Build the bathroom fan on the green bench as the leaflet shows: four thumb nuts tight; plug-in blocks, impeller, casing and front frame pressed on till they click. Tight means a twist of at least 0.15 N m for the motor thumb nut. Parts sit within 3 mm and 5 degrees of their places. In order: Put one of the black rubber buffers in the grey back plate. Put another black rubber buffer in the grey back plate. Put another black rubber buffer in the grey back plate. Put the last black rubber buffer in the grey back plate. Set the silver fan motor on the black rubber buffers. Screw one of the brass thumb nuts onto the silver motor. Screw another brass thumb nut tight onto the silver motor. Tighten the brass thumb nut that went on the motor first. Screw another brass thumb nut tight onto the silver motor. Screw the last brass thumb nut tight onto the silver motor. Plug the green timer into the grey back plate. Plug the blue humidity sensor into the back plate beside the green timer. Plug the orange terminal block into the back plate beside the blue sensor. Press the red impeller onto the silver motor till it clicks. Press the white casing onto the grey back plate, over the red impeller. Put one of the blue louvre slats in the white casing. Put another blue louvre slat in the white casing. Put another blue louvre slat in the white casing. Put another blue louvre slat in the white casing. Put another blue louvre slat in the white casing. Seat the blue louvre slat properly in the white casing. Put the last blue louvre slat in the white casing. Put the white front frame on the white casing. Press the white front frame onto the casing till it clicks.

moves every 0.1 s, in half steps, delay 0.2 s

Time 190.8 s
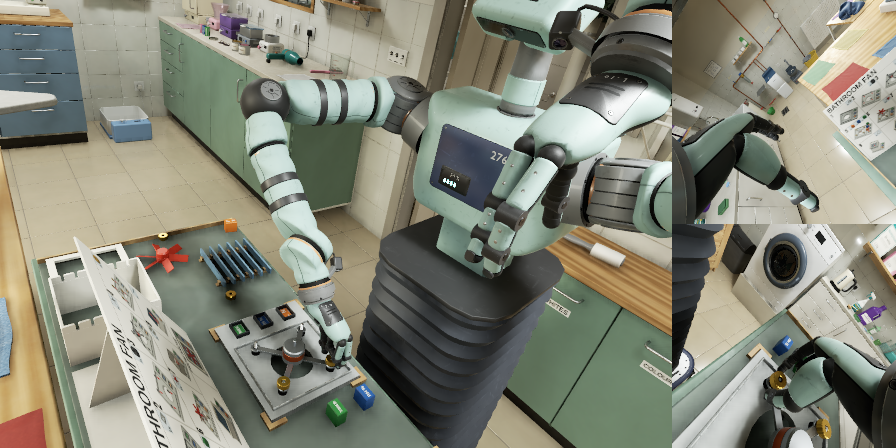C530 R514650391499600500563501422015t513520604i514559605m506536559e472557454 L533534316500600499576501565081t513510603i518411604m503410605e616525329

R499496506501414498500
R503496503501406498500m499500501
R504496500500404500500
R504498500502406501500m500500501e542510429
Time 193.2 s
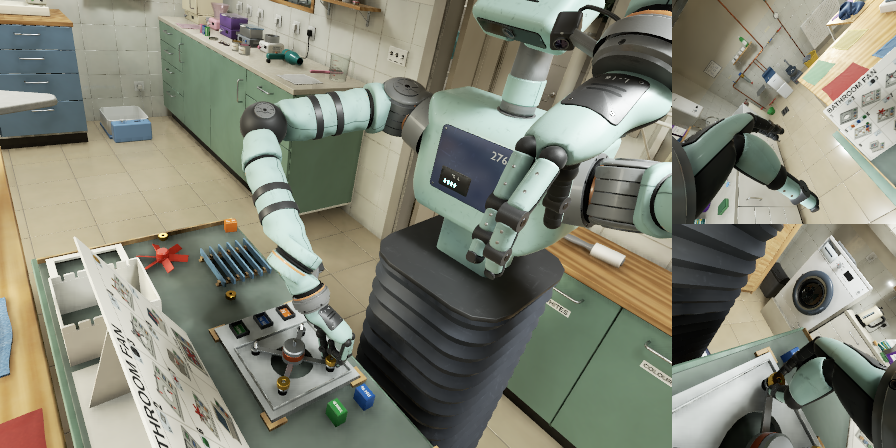C530 R514650390499600500580501440005t513527604i513553605m506537558e470568459 L533534316500600499576501565081t513510603i518411604m503410605e616526329

R498498505500530500500t499511497i502485495m500500498
R501498507500532500500t499508497i501488496m500500498
R499498508500542500500t499508498i502489497m500501498
R495498507499554502500t501510497i502487496
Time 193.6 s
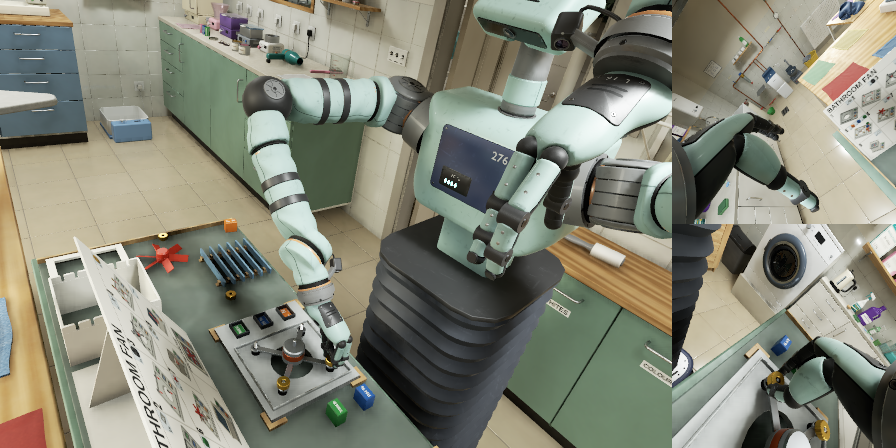C530 R514650390500600500558500419006t514526604i513553605m506537555e472556454 L533534315500600499576501565081t513510603i518411604m503410605e616526329

R495498507499560502500t502516494i503480492
R496498505497560501500t502519493i504475490
R496498505497560501500i505474489
R497498507499560502500t501520492i505473488
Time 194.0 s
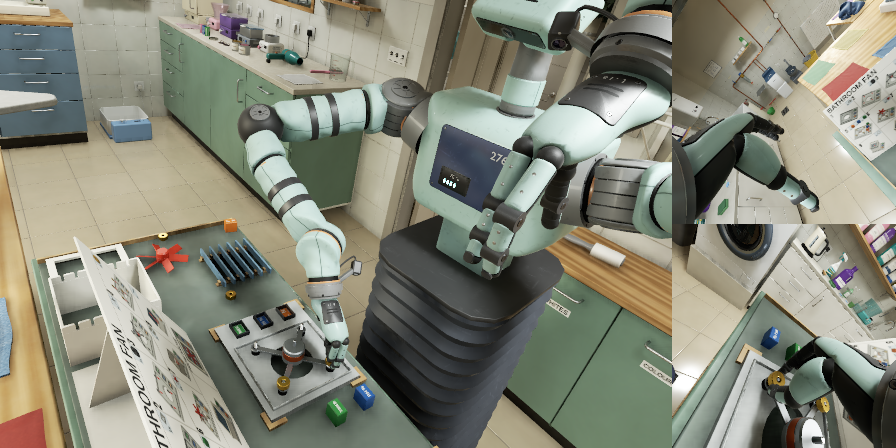C530 R514650390500600501530501405007t513527604i513555606m506538553e469575467 L533534316500600499576501565081t513510603i518411604m503410605e616526329

R497498507499560502500t501519492i504475489
R497498507499560502500t501518493i504476490
R499498508499562502500t500517494i503477491
R499498508501566503500t499516494i504478491e532544472
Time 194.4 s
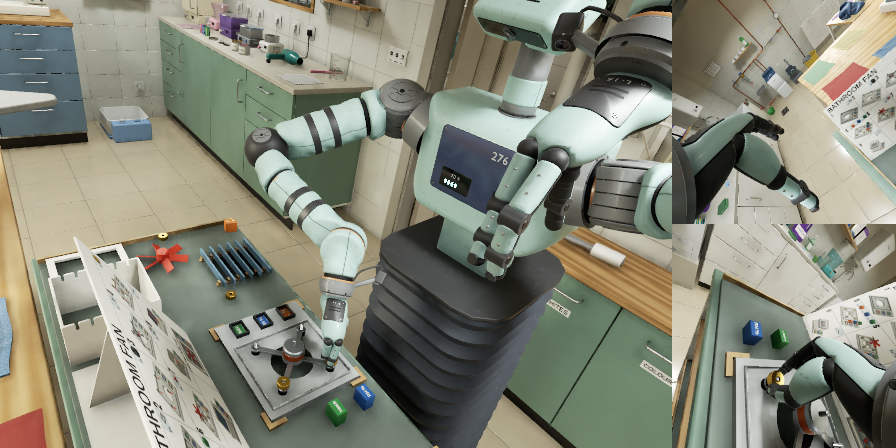C530 R514650390501600500480500402006t514527604i513554606m506538553e472587470 L533534315500600500576501565081t513510603i518411604m503410605e616526329

R501498507501572503500t498515494e539548465
R505498504499578502500t503523490i494472485
R505498502499584502500t509532482i493465477
R505496504501578503500t512533480i496463473e568562464
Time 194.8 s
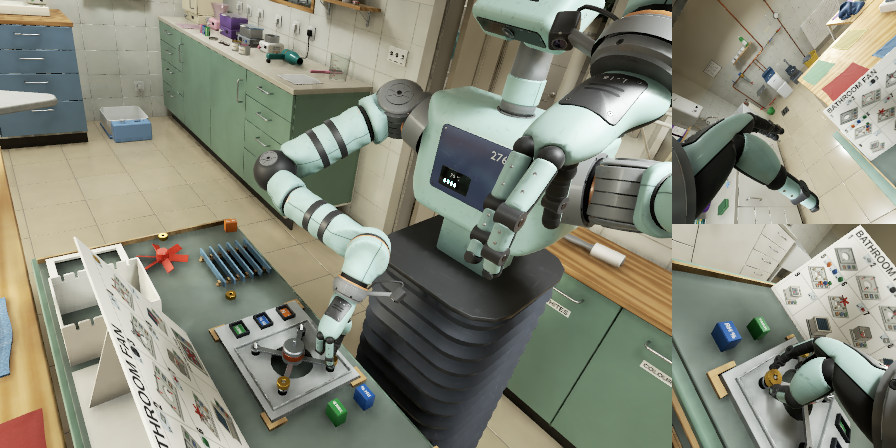C530 R513650391500600500441500419004t511528603i526551605m506538553e479597465 L533534316500600499576501565081t513510603i518411604m503410605e616525329

R502496505501546503500t513534480i503462475
Rt511529485i504467481
Rt509523490i503474488
Rt504517494i502481493
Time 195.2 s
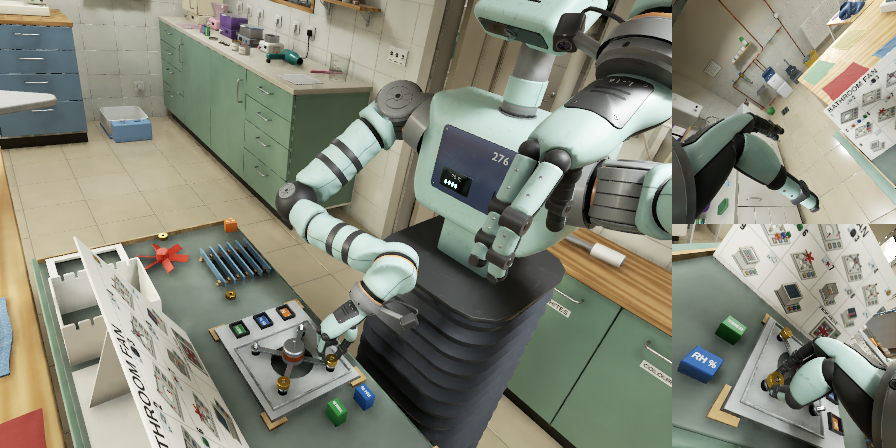C530 R515650390500600500407500464005t510528603i515553605m506538553e491609459 L533534315499600500576501565081t513510603i518411604m503410605e616525329

Rt499511496i502486495
Rt496507498i501490497
R502498501500502500500t496504499i501492498
R502498501t497507498i502489497
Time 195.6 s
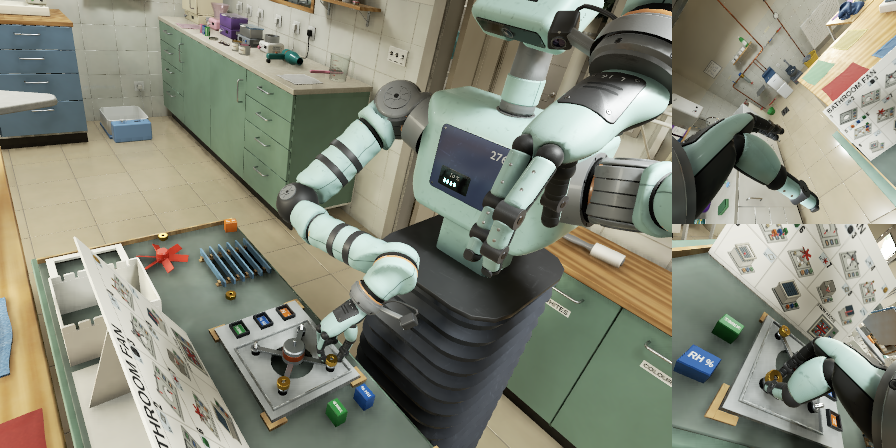C530 R514650391500600500406500466006t519526604i513553605m506538553e491610458 L533534316500600499576501565081t513510603i518411604m503410605e616526329

Rt498514496i503483494
Rt499518494i504479492
Rt500521492i505477490
Rt500519493i503478490
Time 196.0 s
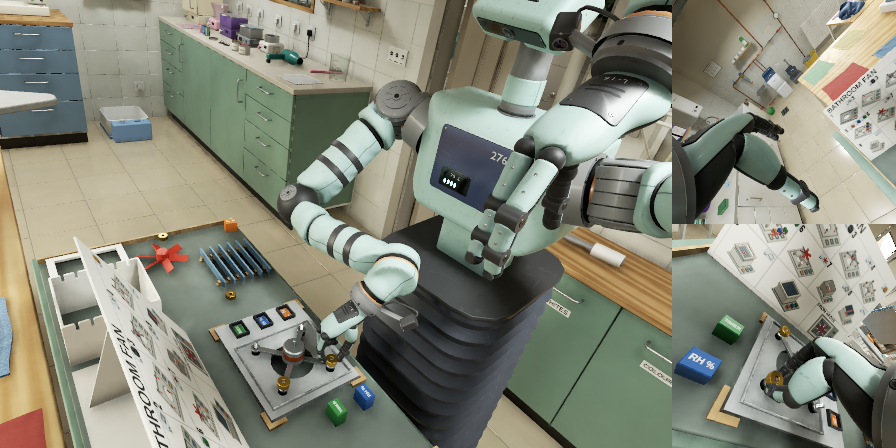C530 R514650391500600500406500467007t517526604i513553605m506538553e491610458 L533534316500600499576501565081t513510603i518411604m503410605e616526329

R502498501500494500500t500509497i501489496
R503498499500486500500t501500500i501500500
R502498501500462500500t501499500i501501500
R502498501500430500500t501498500i501501500
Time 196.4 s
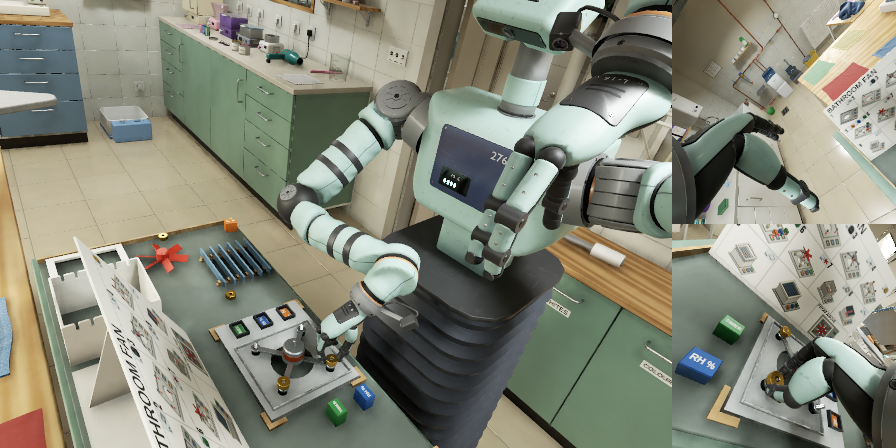C530 R515650391500600500406500465007t515526604i513553605m506538553e491610458 L533534316500600499576501565081t513510603i518411604m503410605e616526329

R501498503500410500500t500498500i501501500e430426535
R501496503501402498500t500496500i501502500
R501496503501400498500i501502500
R500496504501402498500t499499500i500502500m500500501e453424532
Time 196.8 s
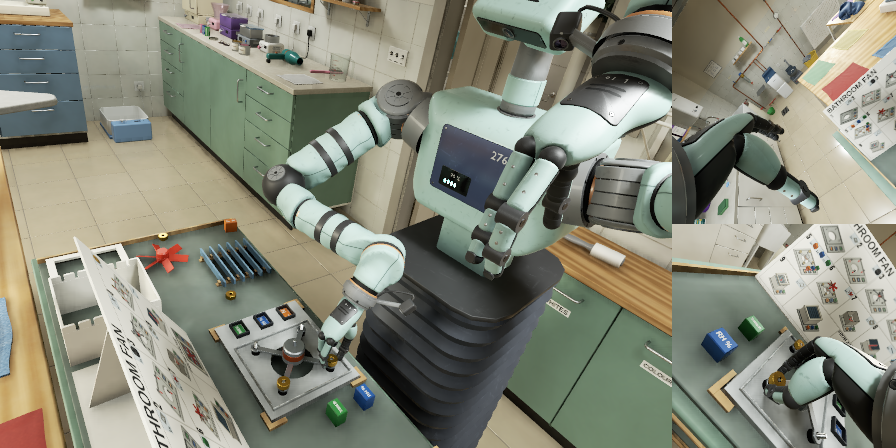C530 R515650390499600500431499427011t516524604i514557606m506538553e481599462 L533534316500600499576501565081t513510603i518411604m503410605e616526329

R498496504499402497500t498499501m500499505
R499496502501400498500i499501500m500500505
R499494502501418498500t498499500m500500505e484404471
R498494499499444497500i499500500m500500505
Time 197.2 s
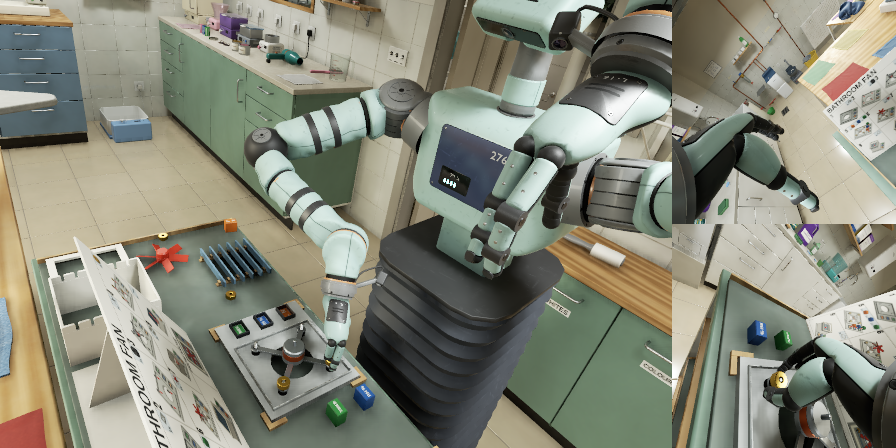C530 R515650391498600501499501400014t515521604i514559606m506537554e471583468 L533534316500600499576501565081t513510603i518411604m503410605e616526329

R500496500500460496500
R501496503502466496500t499499500
R501496503502466501500e522426440
R497496501501466503500m499500501e509474474
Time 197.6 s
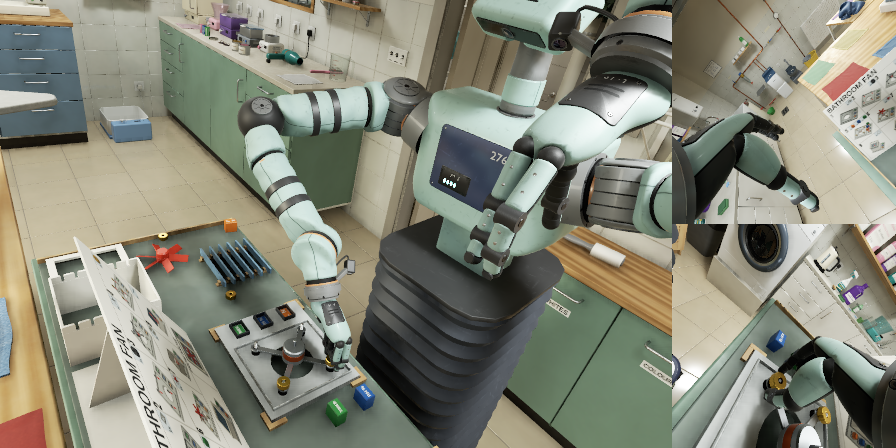C530 R515650390499600500543500410015t514520604i513559606m506537560e469567462 L533534316500600499576501565081t513510603i518411604m503410605e616526329

R498498499499456502500e494546519
R503498503501442498500m500500501
R501494507501436498500
R504498506501426498500
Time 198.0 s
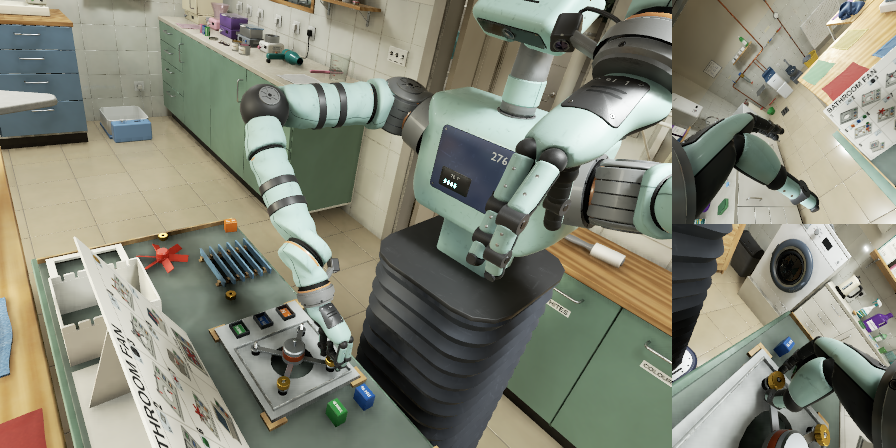C530 R514650390498600500569501428016t513520604i513559606m505537562e471563457 L533534315500600500576501565081t513510603i518411604m503410605e616526329

R503498503501412498500
R504498502500404500500e535528441
R504498502500404500500
R502496501502414501500
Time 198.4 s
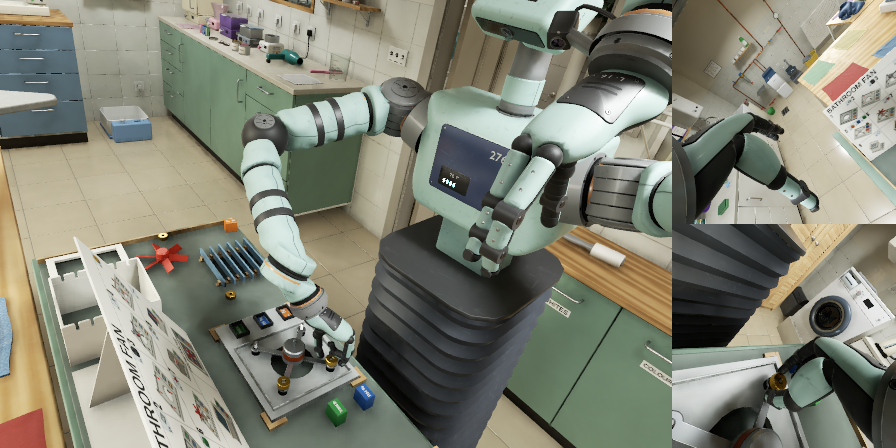C530 R514650391499600500595501467016t513520604i513559606m505537562e473576457 L533534316500600499576501565081t513510603i518411604m503410605e616525329

R502496501501428503500
R501498503501456503500
R498498504501482503500
R498498504
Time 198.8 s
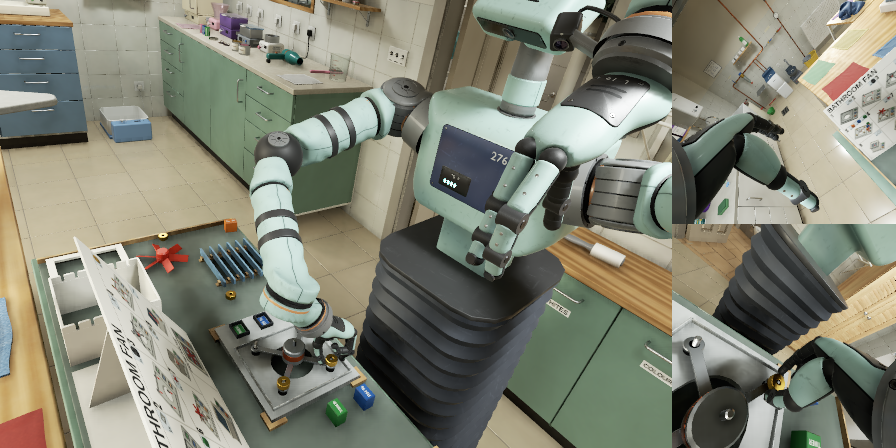C530 R515650390501600500592500539016t513520604i513559606m506537562e481578444 L533534315500600499576501565081t513510603i518411604m503410605e616525329

hold
hold
hold
hold
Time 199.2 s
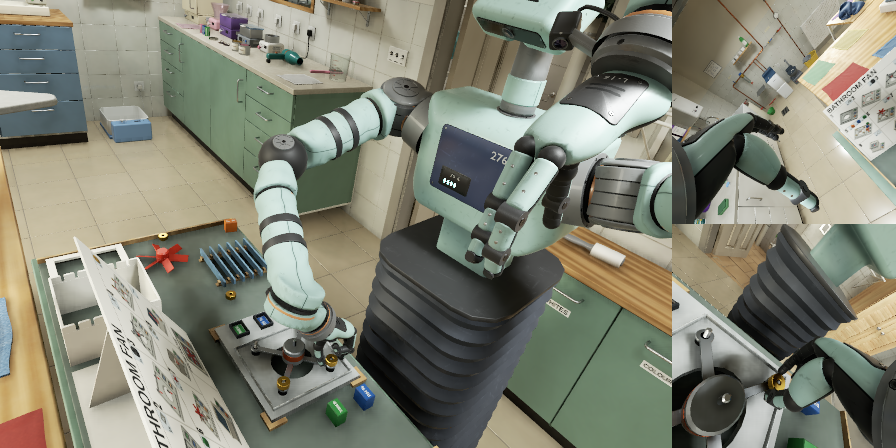C530 R515650390500600500588500547016t513520604i513559606m506537562e483578442 L533534316500600499576501565081t513510603i518411604m503410605e616525329

R500498504
hold
hold
hold
R501496503500502500500t500504500i500494500
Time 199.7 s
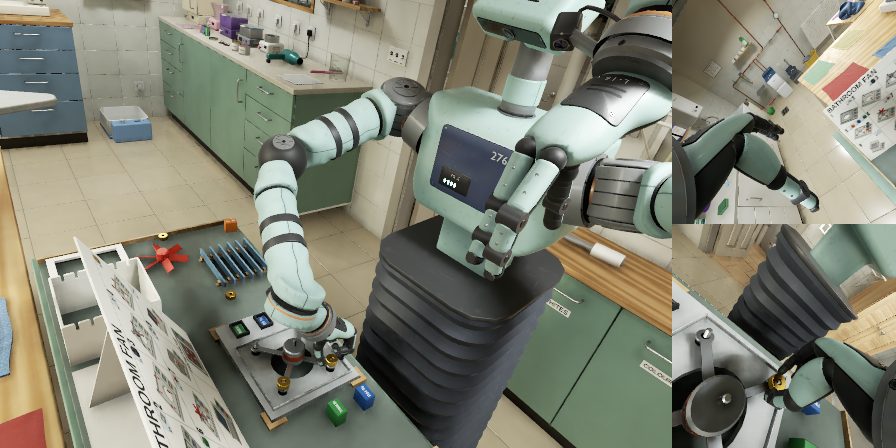C530 R515650390499600500588500547016t513520604i513559606m506537562e482578442 L533534316500600499576501565081t513510603i518411604m503410605e616525329

R501496503500506500500t500505500
R501496503498512499500i500494499
R501498503498524499500i500497499e489496515
R501498503500552500500t501515495i503484494m500500499
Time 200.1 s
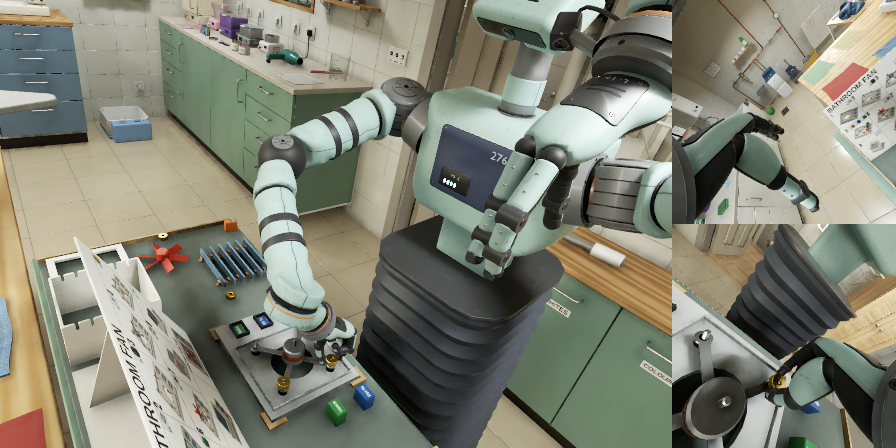C530 R515650390500600500590500544010t513523605i513555606m506537562e482578443 L533534316500600499576501565081t513510603i518411604m503410605e616525329

R499498502500576500500t503529487i506471486m500500497
R497498501498586499500t505538480i507464478
R497496501498588499500t506538479i507464477m500500497e465482555
R497496501498582499500t506537479i508464477m500500497
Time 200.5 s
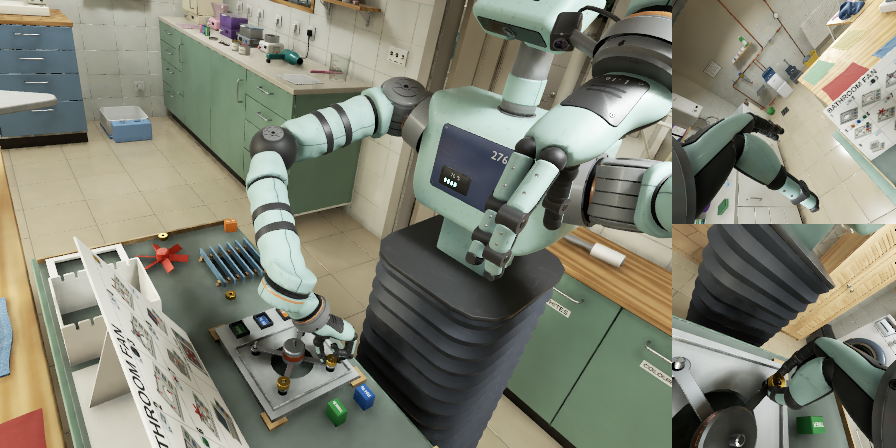C530 R515650390499600500600501502006t512525604i513552605m506537561e477578450 L533534316500600499576501565081t513510603i518411604m503410605e616525329

R495496502498576499500t506533482i506467480
R495496502500570500500t506528487i505471485m500500497
R495498502499562502500t505522491i504475489e496434489
R494498504497554501500t504518494i503479492m500500498e505428474
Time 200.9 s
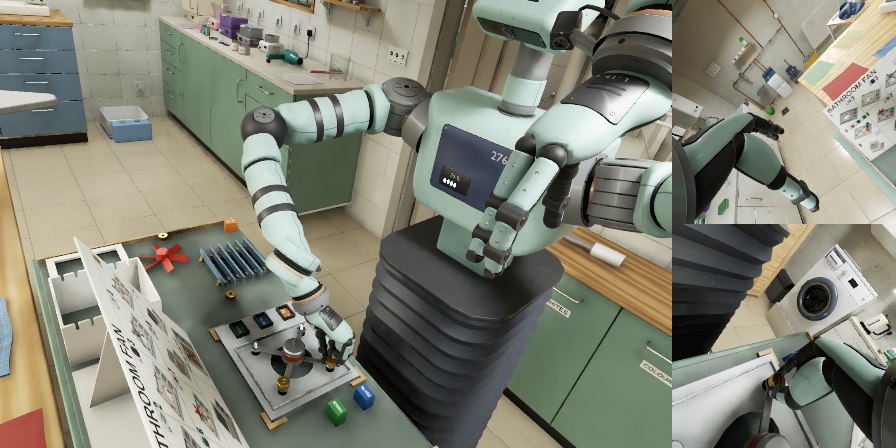C530 R515650390499600500587501450006t511526604i514552605m506537558e471572460 L533534316500600499576501565081t513510603i518411604m503410605e616526329

R498496505498548499500t502514496i502483494m500500498e500470496
R499498506501548498500t500509497i502486495m500500498
R497498507500554500500t500506498i502489497m500500498
R495498507499560502500t501505498i501491497m500501498
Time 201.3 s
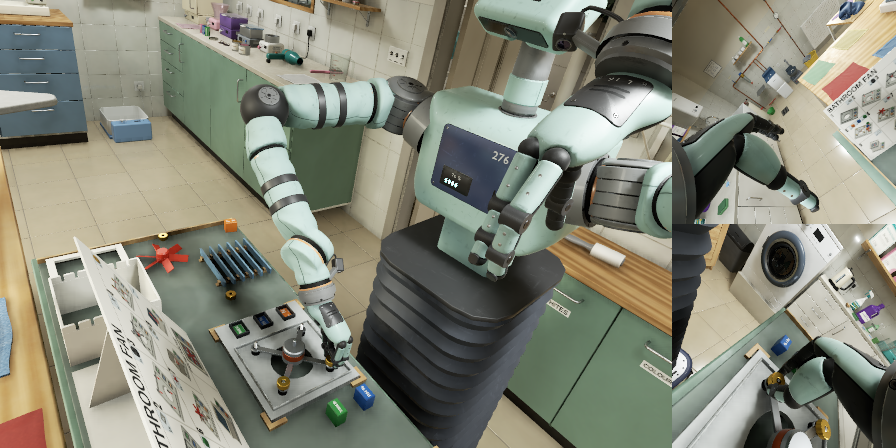C530 R515650390500600500555501417007t514526604i513553605m506537555e471561458 L533534315500600500576501565081t513510603i518411604m503410605e616525329

R497498507497562501500t501509497i502485495m500501499
R497498507497560501500t501516494i504477491
R498498505499560502500t502525489i506468484m500500501
R498498505499560502500t503529486i508464480
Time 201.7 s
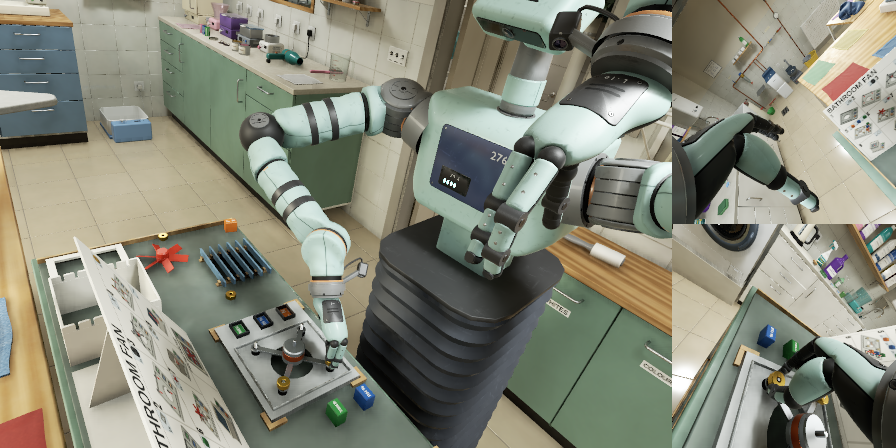C530 R514650390501600500514500401007t514527603i512555606m506538553e469578469 L533534316500600499576501565081t513510603i518411604m503410605e616525329

R497498507499558502500
R499498508499560502500t503528487i507467482e522542484
R499498508499564502500t501524489i506470485m500500499e528542477
R499498508501570503500t499519492i505473488
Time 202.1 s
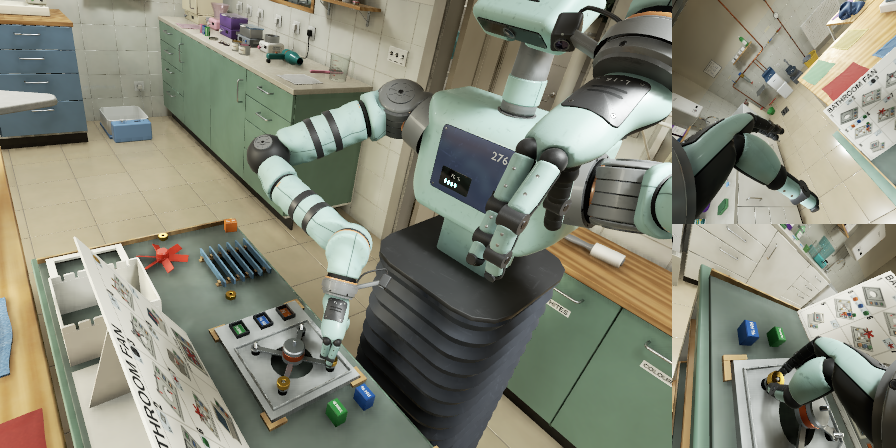C530 R514650390501600500471500404006t515528603i513554605m506538553e473589470 L533534315500600500576501565081t513510603i518411604m503410605e616525329

R501498507501576503500t498515494i504477491
R501498507499580502500t496512496i503480493
R502498505499586502500t497511497i502482494e573570464
R503498503501568503500t498510497i501483494
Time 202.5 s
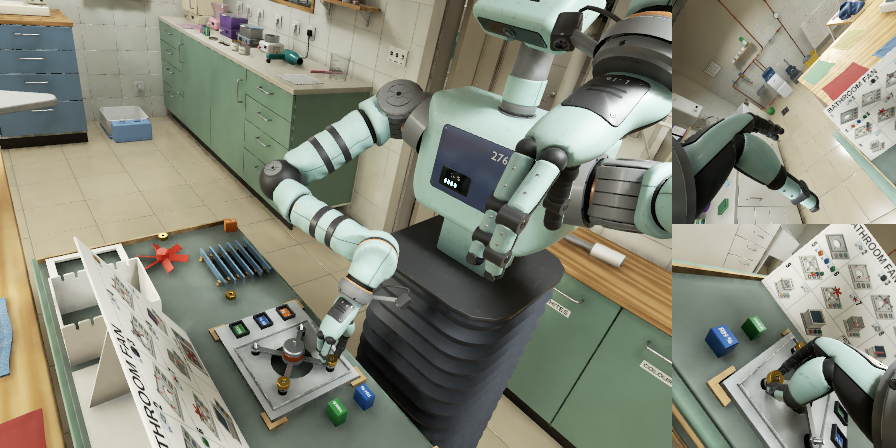C530 R514650391500600500426500433006t515527604i515554606m506538553e481600464 L533534315500600499576501565081t513510603i518411604m503410605e616525329

R502498505501534503500i502484495
Rt499510497i502485495
hold
R502498505t499511497
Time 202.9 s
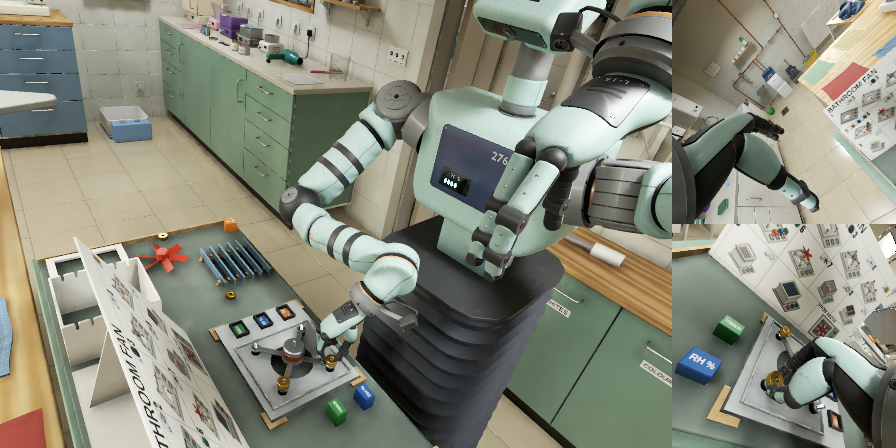C530 R514650391500600500406500467007t514526604i513553606m506538552e492612459 L533534315500600500576501565081t513510603i518411604m503410605e616525329

R502498505500496500500t499505499i501492498
R503498503500488500500t499500500i499500500
R503498503502464501500t500499500i500501500
R500500504502432501500t500498500i500501500
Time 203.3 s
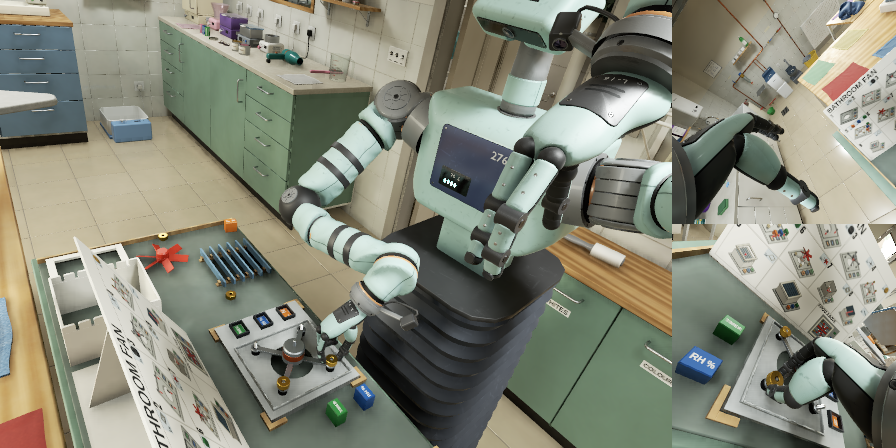C530 R514650391500600499406500466007t514526604i513554606m506538552e492612459 L533534316500600499576501565081t513510603i518411604m503410605e616525329

R499498502500410500500t500497500i500501500e425422531
R499496502501402498500t500497500i500501499
R501496503501400498500i500502499
R501496503501400498500e451422531
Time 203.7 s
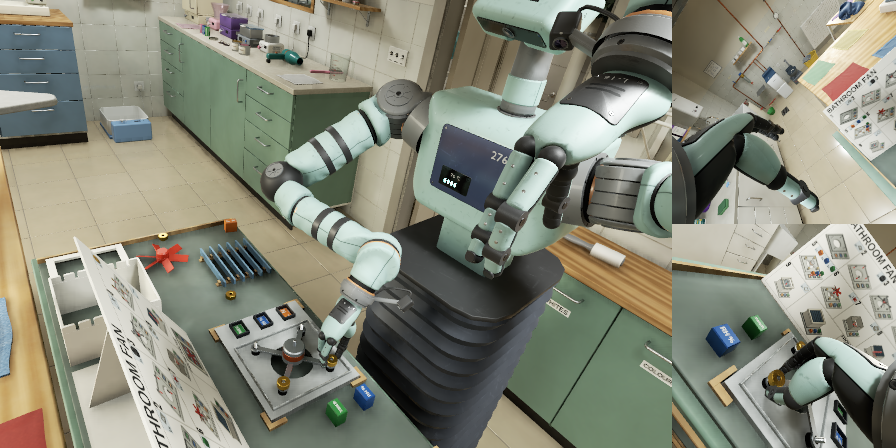C530 R515650391499600500437499422012t514523604i512558606m506538552e481601463 L533534316500600499576501565081t513510603i518411604m503410605e616525329

R501494503501402498500t500499500i501501500
R501496503501402498500e470406493
R499496502499416497500
R498494499499440497500i500499500
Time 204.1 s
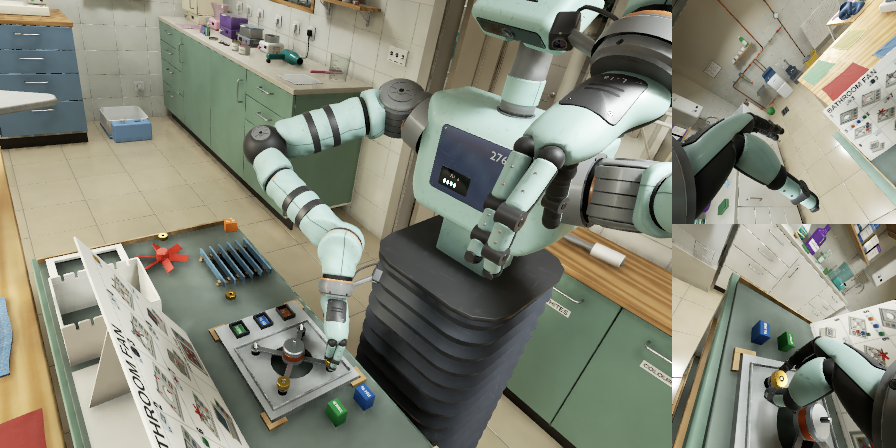C530 R515651391498600501507501400015t514522604i513560605m506538552e471584469 L533534316500600499576501565081t513510603i518411604m503410605e616526329

R498494499501456498500i499500500m500500501
R502496501501462498500m500499504
R501496503501464498500t499499500m500500505e521422437
R497498501502462501500i500499500m500500505e514462463
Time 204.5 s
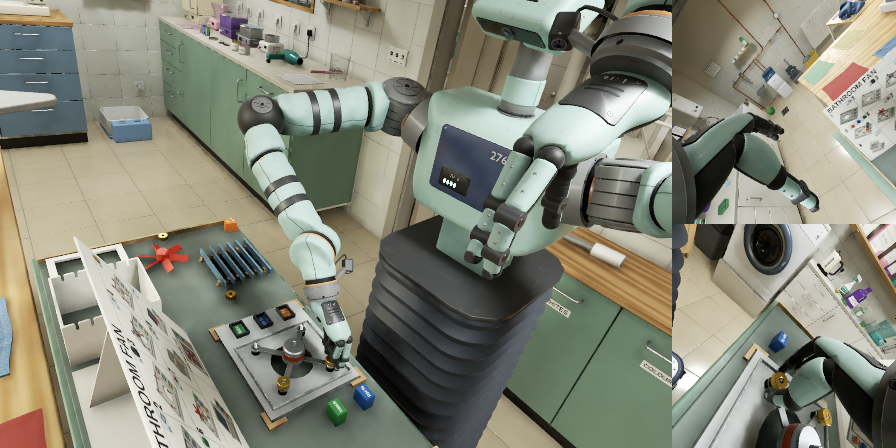C530 R515650391499600500550500413015t514521604i513560606m506538553e469568463 L533534316500600499576501565081t513510603i518411604m503410605e616526329

R498498499501456503500m499500505
R505496504501448498500m500499503
R502496505499446497500m500499503
R500496504501434498500m500500502
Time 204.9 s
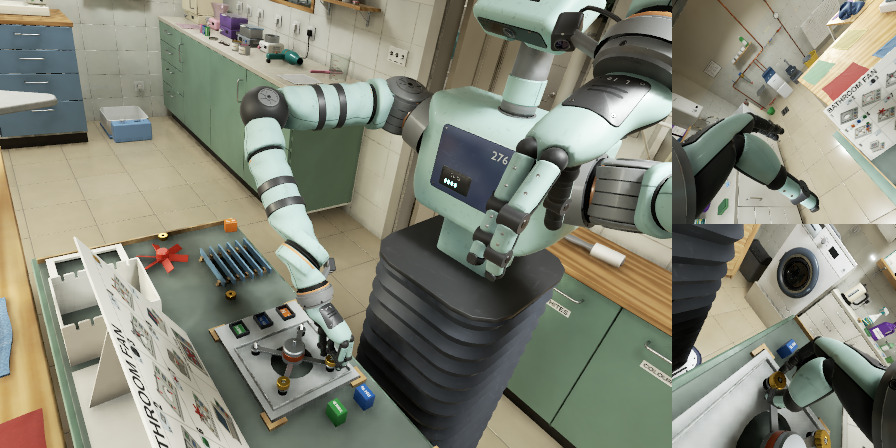C530 R515650390498600500574502432015t513521604i512559606m505537559e471562457 L533534315500600499576501565081t513510603i518411604m503410605e616525329

R501498503502416501500e523542467
R504498502500406500500
R504498500500402500500m500500501
R502498501502412501500e543508432
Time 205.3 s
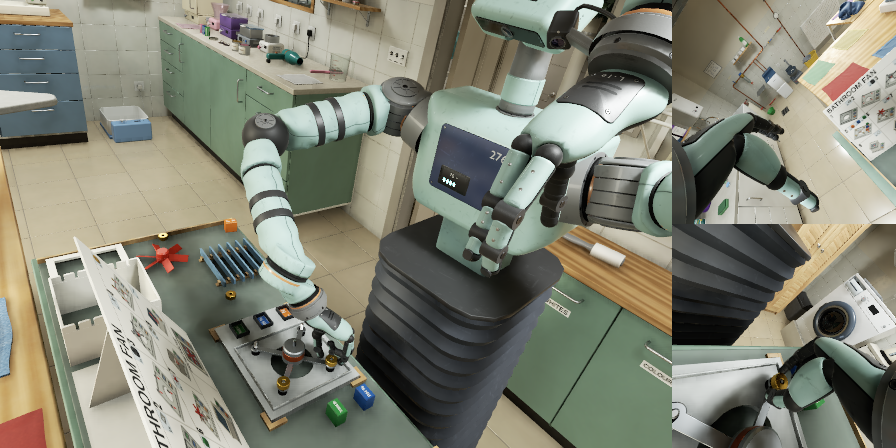C530 R514650391499600500598501482015t513521604i512559606m505537562e473574457 L533534316500600499576501565081t513510603i518411604m503410605e616525329

R501496503502426501500
R501496503501450503500
R501498503501478503500
hold
